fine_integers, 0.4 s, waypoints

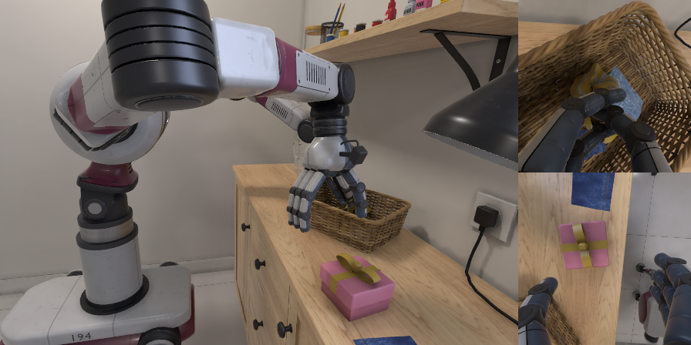R 533 -396 169, 3 -17 -98, -99 -14 -1, 119, tips 0 -69 145, 23 68 146, 0 67 146, -23 68 147. L 731 -134 86, 42 -35 -84, -23 -93 27, 0, tips 0 -7 139, 23 15 139, 0 -19 153, -23 15 139. Camera 289 -844 391, 22 93 -28, 98 -22 3
53327,-39620,16949,22817,-19838,2077,11905,0,-6929,14505,2303,6776,14620,0,6745,14624,-2303,6762,14663,73102,-13351,8591,27272,-2268,6626,0,0,-734,13950,2303,1457,13881,0,-1906,15259,-2303,1454,13881

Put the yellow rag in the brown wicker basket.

51737,-39489,17389,22784,-19829,1997,11901,0,-6916,14513,2303,6765,14618,0,6739,14630,-2303,6703,14652,73106,-13358,7136,27261,-2258,6667,13,0,-2281,12734,2303,1414,13838,0,1768,13625,-2303,1409,13888
